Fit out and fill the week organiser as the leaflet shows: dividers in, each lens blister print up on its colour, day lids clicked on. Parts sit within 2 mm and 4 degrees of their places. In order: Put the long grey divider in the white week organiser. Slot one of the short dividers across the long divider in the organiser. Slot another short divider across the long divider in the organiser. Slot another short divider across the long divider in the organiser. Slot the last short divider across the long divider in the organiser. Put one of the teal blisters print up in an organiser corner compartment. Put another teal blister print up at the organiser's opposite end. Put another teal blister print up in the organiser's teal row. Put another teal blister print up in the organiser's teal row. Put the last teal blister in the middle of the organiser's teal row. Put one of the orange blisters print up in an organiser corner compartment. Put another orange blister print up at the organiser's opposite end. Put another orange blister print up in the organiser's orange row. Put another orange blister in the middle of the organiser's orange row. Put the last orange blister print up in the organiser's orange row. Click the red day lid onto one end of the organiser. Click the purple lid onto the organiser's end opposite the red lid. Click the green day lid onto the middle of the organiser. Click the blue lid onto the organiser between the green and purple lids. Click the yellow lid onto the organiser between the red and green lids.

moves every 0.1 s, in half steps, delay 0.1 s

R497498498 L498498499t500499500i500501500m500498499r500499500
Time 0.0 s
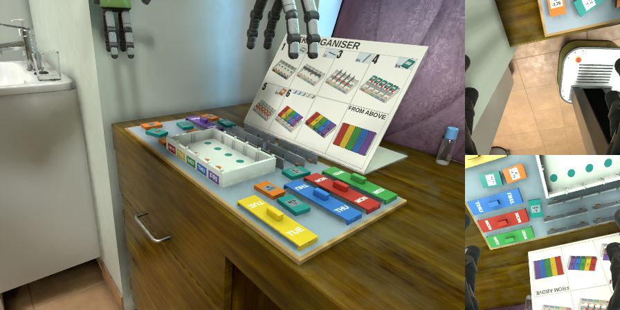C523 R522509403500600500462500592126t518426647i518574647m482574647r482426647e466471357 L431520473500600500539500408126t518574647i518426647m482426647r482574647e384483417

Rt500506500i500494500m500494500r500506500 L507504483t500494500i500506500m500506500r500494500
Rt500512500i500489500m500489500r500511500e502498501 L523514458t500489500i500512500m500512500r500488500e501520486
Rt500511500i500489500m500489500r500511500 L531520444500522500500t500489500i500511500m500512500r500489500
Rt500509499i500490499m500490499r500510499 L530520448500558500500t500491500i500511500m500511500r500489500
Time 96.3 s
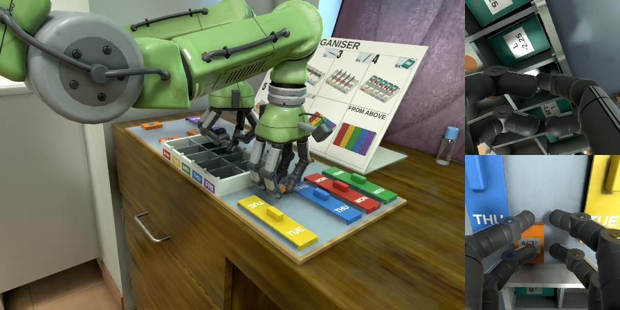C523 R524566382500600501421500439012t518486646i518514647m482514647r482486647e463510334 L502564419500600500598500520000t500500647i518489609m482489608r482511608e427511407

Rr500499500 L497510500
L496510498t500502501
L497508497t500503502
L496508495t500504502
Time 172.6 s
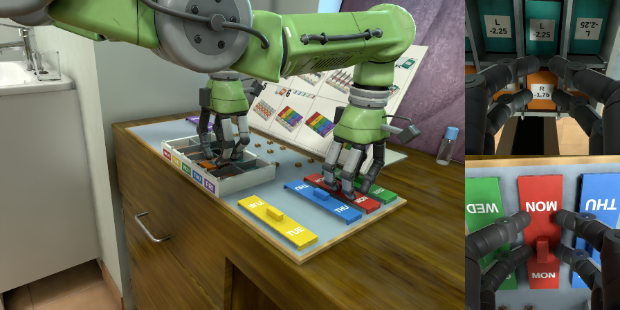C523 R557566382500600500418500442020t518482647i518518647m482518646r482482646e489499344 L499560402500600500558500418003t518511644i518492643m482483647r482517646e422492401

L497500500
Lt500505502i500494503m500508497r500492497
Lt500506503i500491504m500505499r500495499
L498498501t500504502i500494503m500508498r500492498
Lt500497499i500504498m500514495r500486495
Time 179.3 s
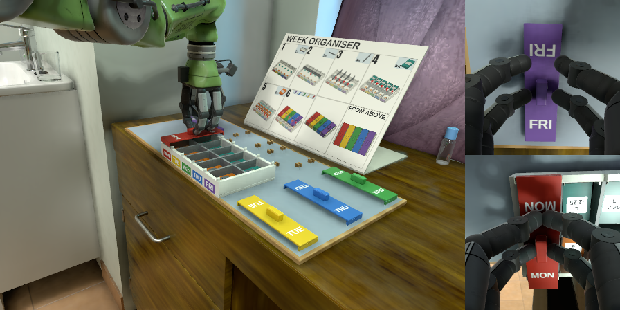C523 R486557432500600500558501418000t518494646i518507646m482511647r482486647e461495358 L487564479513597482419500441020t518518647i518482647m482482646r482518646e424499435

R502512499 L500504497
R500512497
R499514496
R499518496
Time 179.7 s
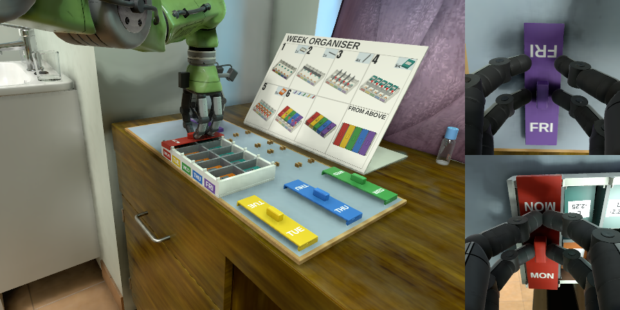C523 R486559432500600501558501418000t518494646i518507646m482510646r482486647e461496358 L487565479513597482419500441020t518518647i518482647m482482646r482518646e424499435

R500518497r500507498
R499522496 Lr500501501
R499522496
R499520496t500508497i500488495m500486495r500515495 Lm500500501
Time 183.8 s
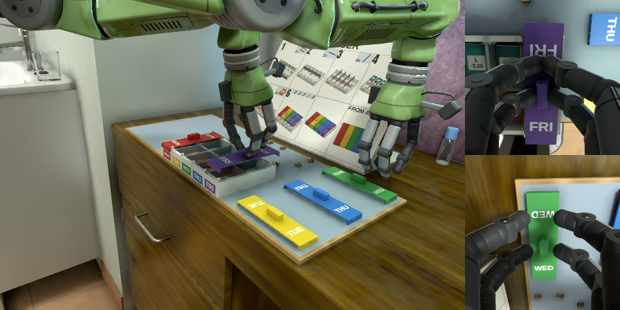C523 R572557386499600500419499441020t518482647i518518646m482518646r482482646e504489350 L513553397518597514557501418000t518506646i518493646m482488647r482512647e424494397

hold
hold
hold
hold
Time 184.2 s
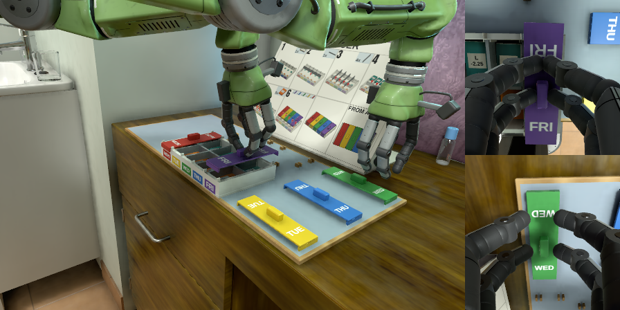C523 R572557386500600500419500441020t518482647i518518646m482518646r482482646e503489350 L512553397518597513558500418000t518506646i518493646m482488647r482512647e424494397

R497498503 L498500501
L497498503
L497498503
R496498501
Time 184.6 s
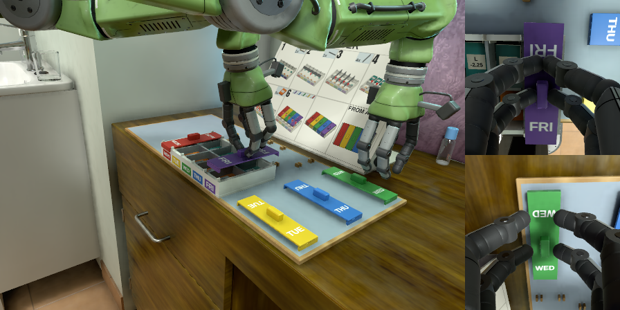C523 R572557387500600500419500441020t518482647i518518646m482518646r482482646e503489350 L513553398518597513558500418000t518506646i518493646m482488647r482512647e424494397

hold
hold
R483516514 L490502498497498500500
R472534526499502498500 L485504497
R474538522 L487508498497498500500
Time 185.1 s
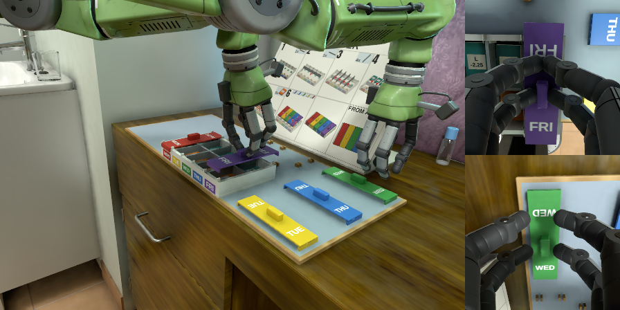C523 R571558388500600500419500441020t518482647i518518646m482518646r482482646e503490351 L512553397518597513558500418000t518506646i518493646m482488647r482512647e424494397

R489528509 L492512499
R497520503 L497514500
R498512501 L497516500
L499514498
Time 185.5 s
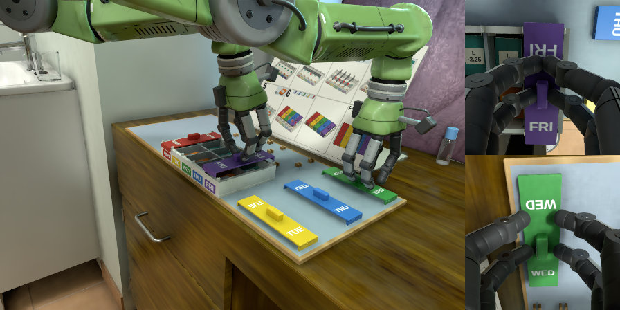C523 R568565391500600499419500442020t518482647i518518646m482518646r482482646e501493352 L511556397518598512559499419000t518506646i518493646m482488647r482512647e422495398

L497512500
L497512500
L497516500
L497518500
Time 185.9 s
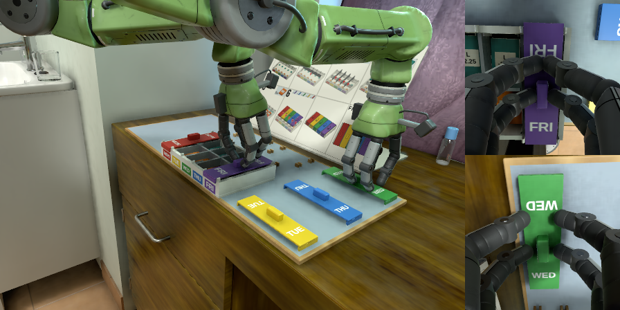C523 R568566391500600500419500442020t518482647i518518646m482518646r482482646e501493352 L511558397518598512559499419000t518506646i518493646m482488646r482512646e423496398

R499500498 L496522501
L497522503
L496520501
L496512501
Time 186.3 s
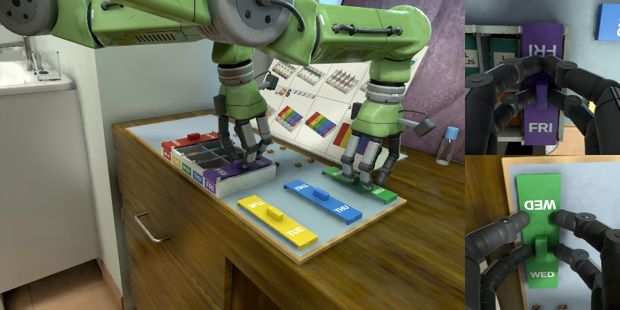C523 R568565390501600500419500442020t518482647i518518646m482518646r482482646e501493352 L511559397518598512558499419000t518506646i518493646m482487646r482512646e423496398

L496502501
L496496501
L496492501
L497492500
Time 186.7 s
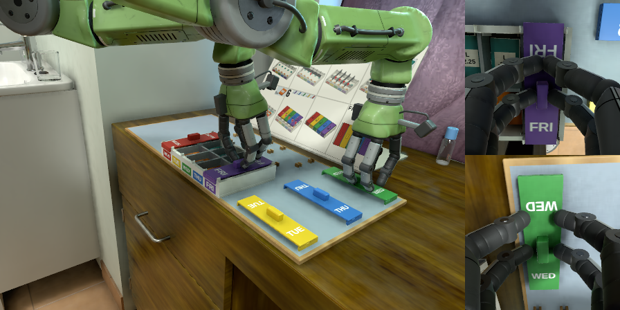C523 R568566391500600500419500442020t518482647i518518646m482518646r482482646e501493352 L511559397518598512559499419000t518506646i518493646m482488646r482513646e423496398

hold
hold
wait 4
R496496501 Lt500498499i500503499
hold
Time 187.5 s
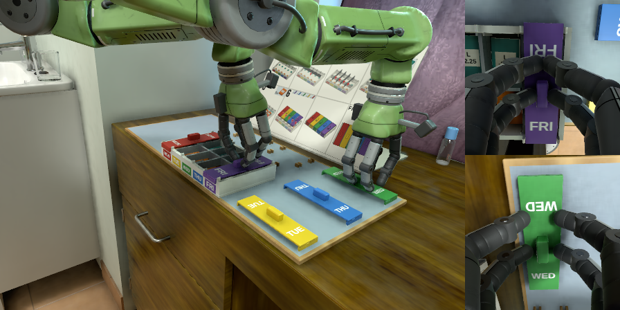C523 R568566390500600500419500442020t518482647i518518646m482518646r482482646e501493352 L511558397518598512559499419000t518506646i518493646m482488647r482512647e422496398

hold
hold
Rt500505500i500496500m500496500r500504500 L497498500t500499499i500502499m500505498r500495498
L497500500t500504500i500497500m500501499r500499499
Rt500505500i500496500m500496500r500504500 L497502500t500509501i500491501m500496500r500504500
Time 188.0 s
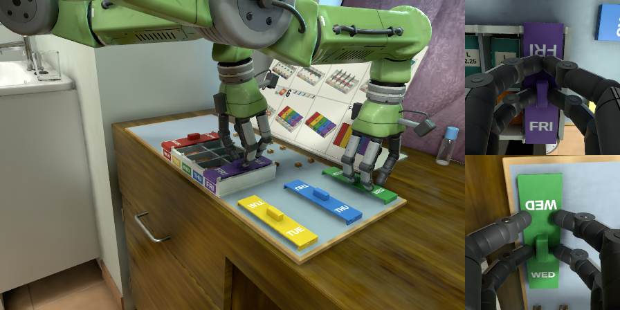C523 R568566391500600500419500442016t518485647i518516646m482516646r482484646e501493352 L511558397518598512559499419000t518507646i518493646m482488647r482513647e422496398

Rt500505500i500496500m500495500r500504500 Lt500510501i500489501m500494500r500505500
Rt500505500i500496500r500504500 Lr500505500
Rt500505500i500496500m500495500r500501500 Li500496500r500503500
Rt500505500i500496500m500501500r500499500 Lm500499500r500501500
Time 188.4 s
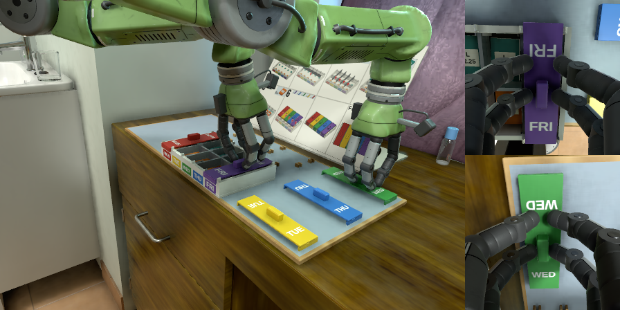C523 R568565391500600500419500442003t518492647i518511646m482513647r482487647e501493352 L511558397518598512559499419018t518517647i518483647m482482647r482518647e422496398

Rt500504500i500496500
Ri500495500m500501499
Ri500495500
Rt500505497i500494497m500492497r500507497 L496498501
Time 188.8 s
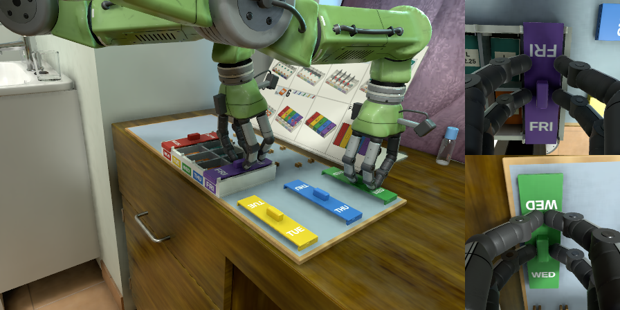C523 R568566391500600500419500442000t518494647i518508647m482514647r482486647e501493352 L511558397518598512559499419019t518518647i518482647m482482647r482518647e422496398

Rt500505498i500495497m500493498r500506498
hold
hold
R497490500 L492464507500500503500
R497478500500498500500i500495498 L483432520497500505500
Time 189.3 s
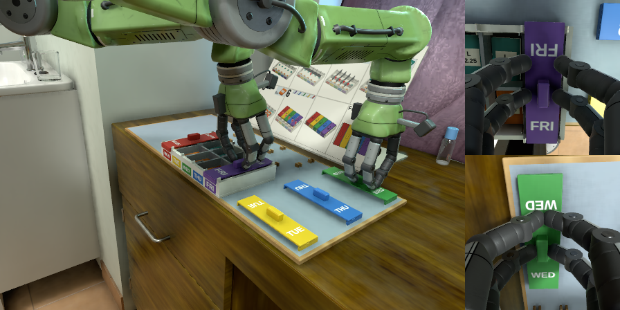C523 R568566391500600500419500442000t518496647i518508647m482512646r482487646e501493352 L510558397518598512559499419019t518518647i518482647m482482647r482518647e422495398

R491456502500486500500 L462420551495500507500e483482520
R480438507500472500500 L438436585492500509500e468504527
R448436519500452500500t500503498i500496498e491486502 L422462606494500511500e459516532
R412446533500438500500 L415486616494500511500
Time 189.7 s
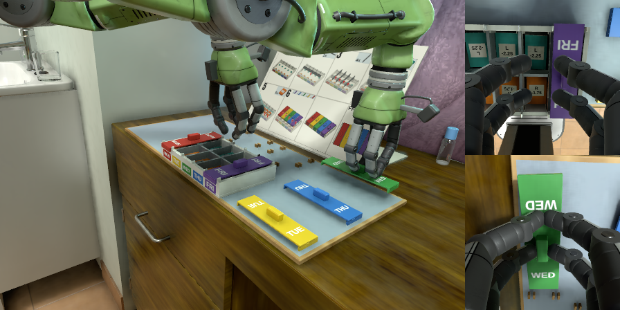C523 R567558391501600500424500434000t518496647i518508647m482512646r482487646e499491352 L504545406514599509558499419019t518518647i518482647m482482647r482518647e418493401

R388468541500428500500 L412498618495500512500e464520528
R379486543498426501500e456512498 L413500620495500512500e470518526
R379498543498426501500 L416502617495500512500
R382500544498426501500 L419502614494498511500
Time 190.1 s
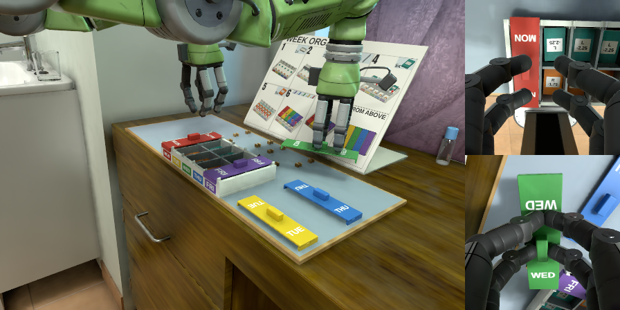C523 R544550400501600500469500405000t518496646i518508646m482512646r482487646e482493351 L485543433507600503558499419019t518518647i518482647m482482647r482518647e408497408

R379504543500426503500 L427510597495498510500
R380500545500426503500 L442516576497500508500
R379502543500426503500t500502498 L466512543
R383504542500428503500i500496498
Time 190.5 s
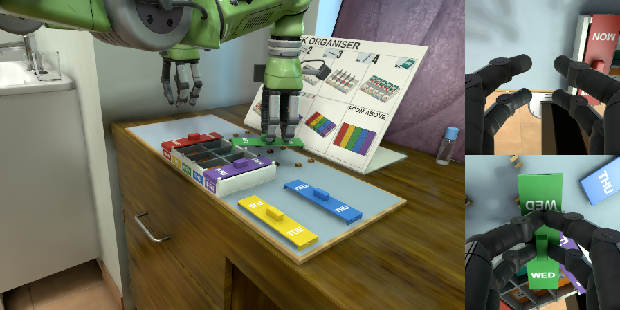C523 R523550408501600500514500401000t518496646i518508646m482512646r482487646e472495349 L472545450501600499559499419019t518518647i518482647m482482647r482518647e407496411

R401510535500438503500t500502499
R427516526501452502500 L500500497
R459514514501472502500
Ri500497499
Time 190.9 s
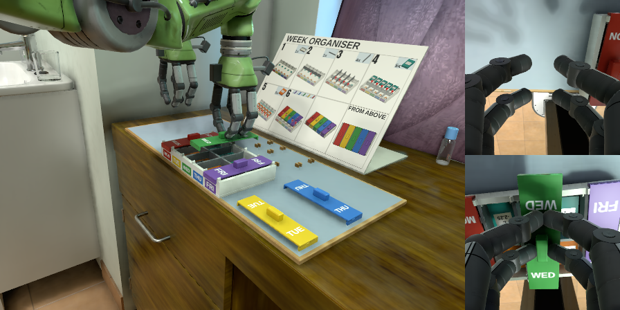C523 R503552416501600500555500417000t518495646i518508646m482512646r482487646e464496349 L471546452500600499559499419019t518518647i518482647m482482647r482518647e406497411

R497500500
L499498498
hold
hold
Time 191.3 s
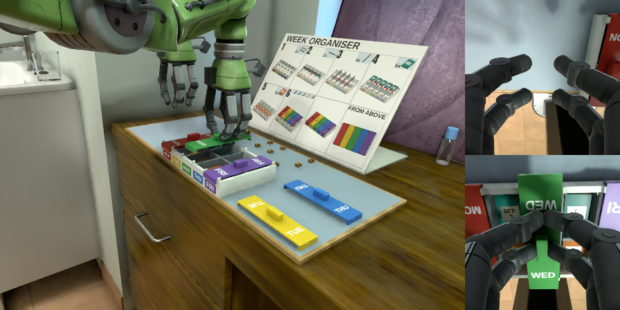C523 R501553416500600500559500419000t518495646i518508646m482512646r482487646e463496349 L471546452500600500559500419019t518518647i518482647m482482647r482518647e406497411

R500498497
L500498497
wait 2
L499498498
hold
R495500494
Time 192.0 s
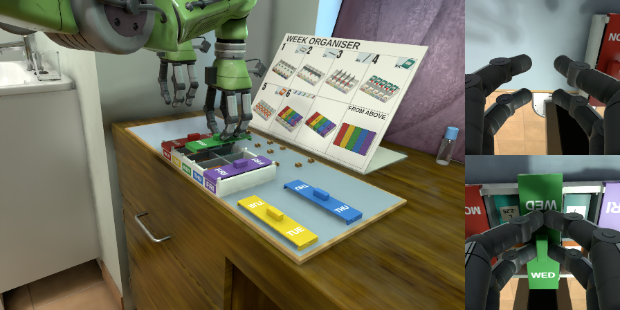C523 R501553416500600501559500419000t518495646i518508646m482512646r482487646e463496349 L471546452500600500559500419019t518518647i518482647m482482647r482518647e406497411

R487502488
R484508485500502500500
R489514491
R496518495
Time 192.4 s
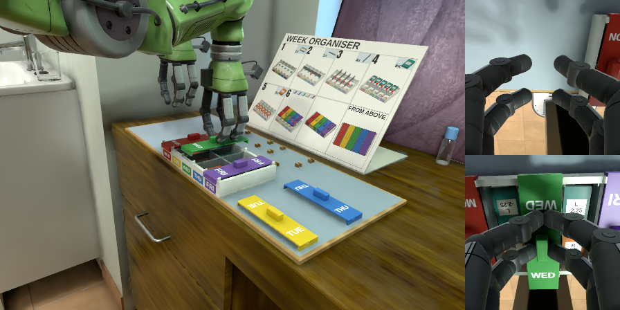C523 R499555414500600500558500419000t518495646i518508646m482512646r482487646e462497346 L471546452500600500559500419019t518518647i518482647m482482647r482518647e406497411

R500518500
R500516500
R499512498
R499512496
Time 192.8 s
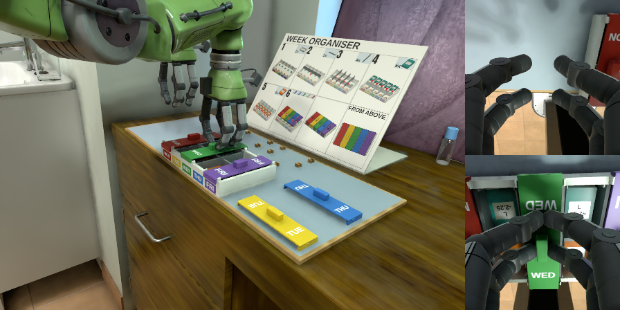C523 R499558414500600500558500419000t518495646i518508646m482512646r482487646e462498347 L471546452500600500559500419019t518518647i518482647m482482647r482518647e407497411

R499516496
R499516498
R499520498
R500522497r500505499
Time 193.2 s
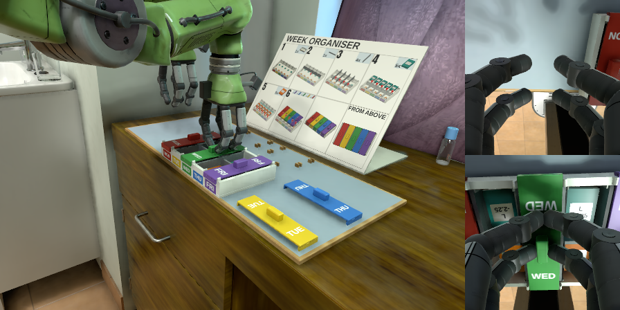C523 R499560414500600501558501418000t518495646i518508646m482512646r482487646e462499346 L471546452500600500559500419019t518518647i518482647m482482647r482518647e406496411

Rt500509496i500488494m500486495r500514495
R500516497t500515492i500479489m500477490r500522490
R500506497t500517491i500476487m500474488r500525488
R500498497
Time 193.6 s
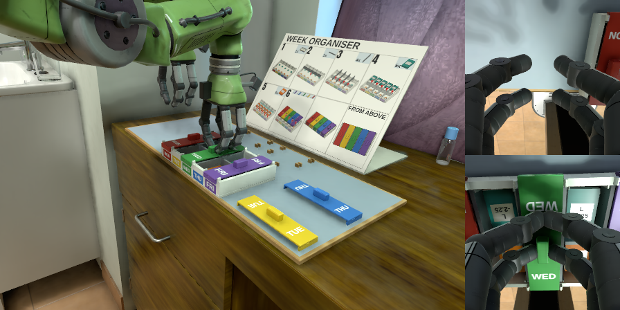C523 R499560414500600501558501419000t518496645i518507645m482511645r482489645e462499347 L471546452500600500559500419019t518518647i518482647m482482647r482518647e407497412

R500492497t500517491i500476487
R500490497
Rm500476487r500525487
hold
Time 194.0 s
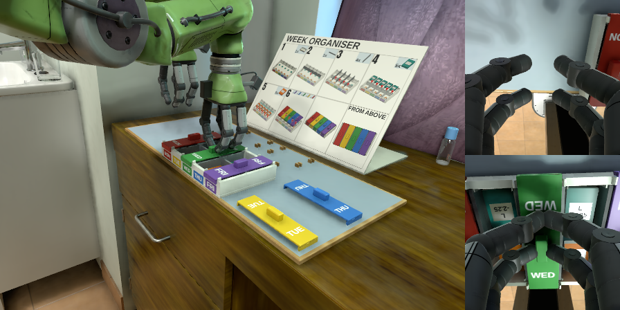C523 R499559414500600500558500419000t518497645i518507645m482510646r482488646e462499346 L471546452500600500559500419019t518518647i518482647m482482647r482518647e407497412

hold
hold
hold
R497498500t500515492i500478488r500524488
R499500498t500505495i500488493m500485492r500516492
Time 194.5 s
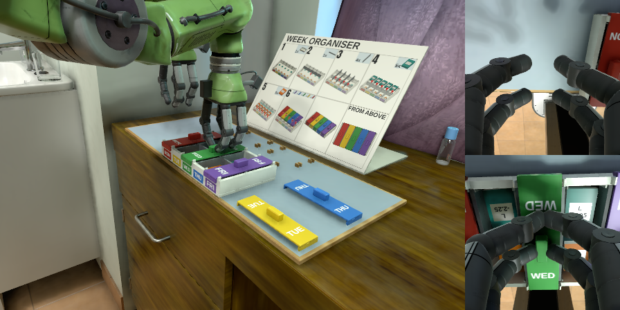C523 R499559414500600501558500419000t518497645i518507645m482510646r482488646e462499346 L471546452500600500559500419019t518518647i518482647m482482647r482518647e406497411

Rt500491499i500504499m500499498r500502498
Rt500484501i500513501m500507500r500495500
R499498498t500486502i500514503m500508501r500494501
Ri500509502m500508501
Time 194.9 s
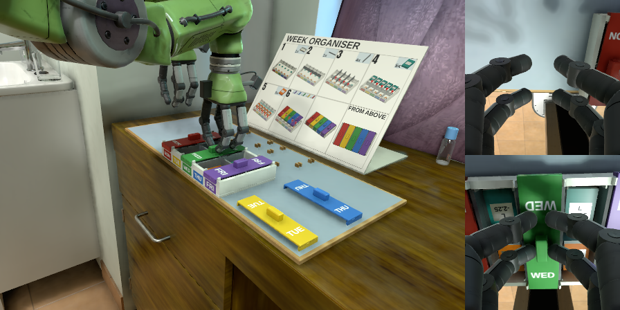C523 R499559414500600501558501419013t518485646i518514645m482514646r482485646e462499346 L471546452500600500559500419019t518518647i518482647m482482647r482518647e406496411

Rt500498501m500503501
Rr500499500
Rt500501500
Rr500501500
R503482492500512500500i500499500
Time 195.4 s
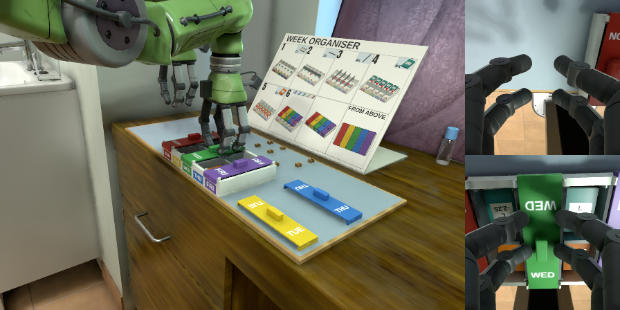C523 R499559414500600500558500419023t518481647i518519647m482518647r482481647e462499346 L471546452500600500559500419019t518518647i518482647m482482647r482518647e407497411

R516454481500532500500t500501500
R541440462500552500500
R572450436500570500500
R594470414498582501500
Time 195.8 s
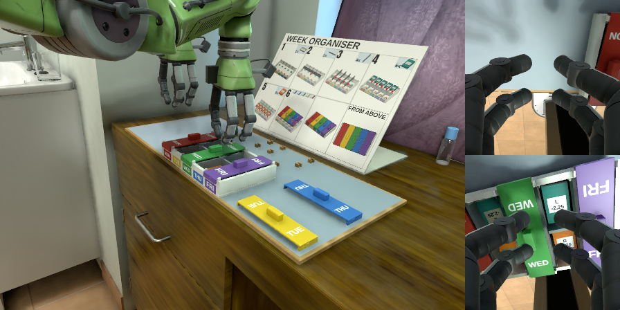C523 R505551409500600501535501406021t518482647i518518647m482518647r482482647e462497345 L471546452500600499559499419019t518518647i518482647m482482647r482518647e406497411

R602488404498584501500
R604498403497584500500
R604500403497584500500
R605502404499584498500
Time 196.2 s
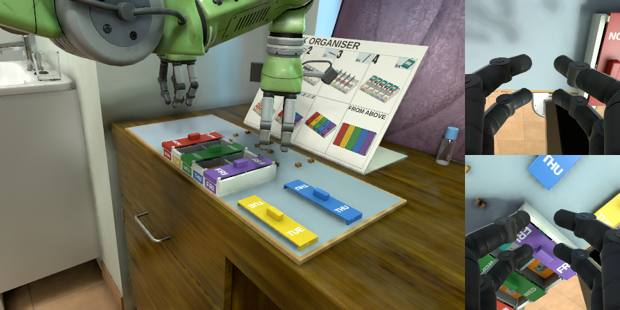C523 R528548388499600501470500405021t518482647i518518647m482518647r482482647e470498339 L471546452500600500559499419019t518518647i518482647m482482647r482518647e407497412

R605508404499584498500
R588524419497578497500
R566544438497568497500
R537546463499546498500
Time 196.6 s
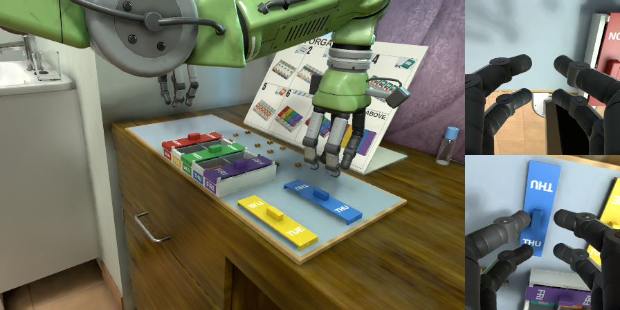C523 R545552373500600500428500431021t518482647i518518647m482518647r482482647e477499337 L471546452500600500559500419019t518518647i518482647m482482647r482518647e406497411

R515526484499522498500
hold
hold
hold
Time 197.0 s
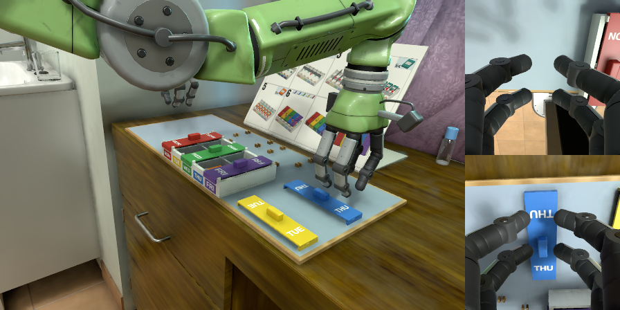C523 R548557370500600500418500442020t518482647i518518647m482518647r482482647e479502336 L471546452500600500559500419019t518518647i518482647m482482647r482518647e406497411

hold
hold
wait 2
R486518517
R478536532
